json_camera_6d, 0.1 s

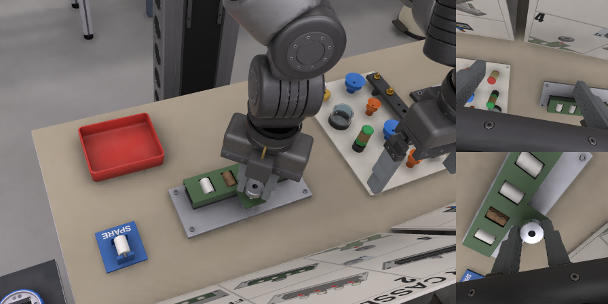R 40 51 691, -12 61 79, 95 31 -10, 27. L 242 26 597, -12 61 79, -94 20 -29, 110. Camera 635, 12 -61 -79
{"right": {"position": [0.040, 0.051, 0.691], "rotation": [0.304, -0.733, 0.609, 0.945, 0.310, -0.099], "gripper": 0.027}, "left": {"position": [0.242, 0.026, 0.597], "rotation": [0.332, 0.770, -0.544, -0.936, 0.198, -0.292], "gripper": 0.110}}

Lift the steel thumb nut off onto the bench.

{"right": {"position": [0.045, 0.033, 0.687], "rotation": [0.393, -0.699, 0.597, 0.912, 0.379, -0.157], "gripper": 0.000}, "left": {"position": [0.242, 0.026, 0.597], "rotation": [0.332, 0.770, -0.545, -0.936, 0.198, -0.291], "gripper": 0.110}}
